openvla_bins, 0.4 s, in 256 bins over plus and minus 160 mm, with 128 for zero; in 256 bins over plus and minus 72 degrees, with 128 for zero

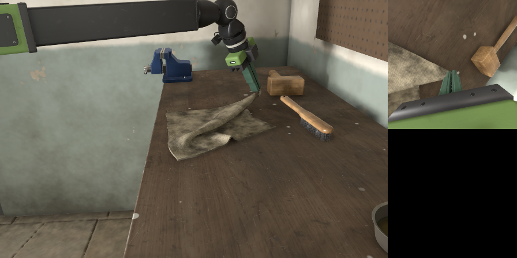R 194 -135 1005, 43 72 54, 48 -69 54, 3. Camera 1227, -4 -92 -39

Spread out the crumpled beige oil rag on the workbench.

129 129 128 127 128 129 13
